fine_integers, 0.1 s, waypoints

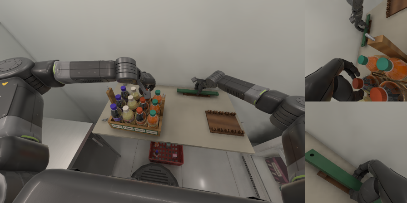R 646 -253 950, 0 0 -100, 100 0 0, 25, tips 15 28 124, 24 67 125, 6 68 125, -10 42 56, -22 42 51. L 460 96 1097, 21 23 -95, -73 68 0, 33, tips 15 -23 124, 24 -71 125, 6 -71 125, -10 -40 59, -22 -41 54. Head 7 50. Camera 70 9 1483, 64 8 -77, 12 -99 0
64612,-25297,95047,-22252,-22157,9,2472,1472,2767,12406,2361,6725,12536,578,6753,12493,-971,4200,5621,-2196,4188,5086,46017,9572,109742,-11330,26066,1845,3334,1480,-2276,12427,2429,-7077,12534,585,-7143,12543,-997,-4026,5945,-2208,-4054,5370,1239,8730

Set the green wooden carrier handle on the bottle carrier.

64558,-25268,95101,-22268,-22210,3,1004,1705,4678,11775,2280,5582,12243,546,5814,12180,-986,4132,5665,-2131,4094,5172,46017,9573,110742,-11330,26065,1846,3388,1494,-2259,12429,2427,-7093,12533,581,-7162,12540,-1000,-3992,6347,-2156,-3994,5663,1237,8728
